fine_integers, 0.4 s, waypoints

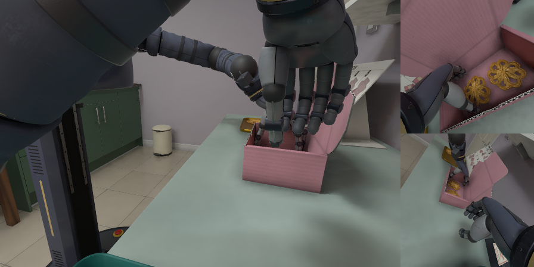R 540 -252 952, 4 8 -100, 43 90 9, 36, tips 15 21 124, 22 72 126, 4 72 125, -12 73 122, -28 75 109. L 581 42 839, 1 0 -100, -99 11 -1, 91, tips 15 6 125, 21 -100 125, 4 -100 125, -13 -99 122, -27 -98 106. Base. Camera 496 -507 1011, -22 94 -27, 97 24 1
54027,-25176,95198,6843,30451,1367,3602,1483,2118,12444,2151,7244,12567,400,7196,12487,-1248,7315,12170,-2778,7472,10934,58065,4242,83875,-20946,23304,-145,9084,1525,612,12472,2143,-9988,12526,390,-9956,12546,-1265,-9940,12193,-2717,-9793,10564,0,0,0

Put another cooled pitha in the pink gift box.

54025,-25182,95192,6843,30449,1366,3624,1476,2116,12451,2148,7250,12565,403,7150,12486,-1243,7262,12171,-2775,7489,10934,58013,5170,90282,-20833,23392,-152,9115,1486,606,12469,2136,-9994,12528,396,-10009,12541,-1259,-10067,12179,-2747,-10078,10491,22,-2,-2
